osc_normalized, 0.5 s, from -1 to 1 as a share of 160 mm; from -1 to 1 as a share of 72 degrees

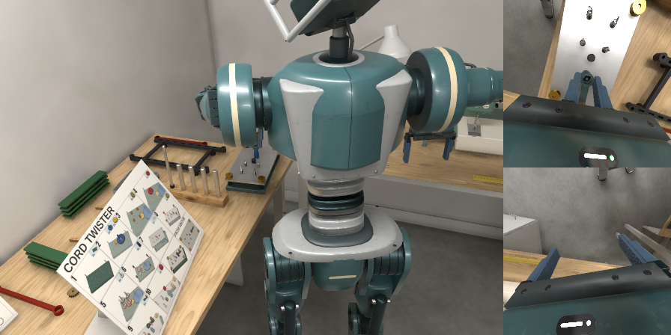R 273 -332 166, 0 0 -100, 0 100 0, 110. L 536 180 103, -27 7 -96, 25 97 0, 23. Base. Camera -781 176 869, 84 2 -55, -3 -100 -7

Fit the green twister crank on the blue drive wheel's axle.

[0.000, 0.000, 0.000, 0.000, 0.000, 0.000, -1.00, -0.001, -0.002, -0.014, 0.000, 0.000, 0.000, 0.67, 0.000, 0.000, 0.000]
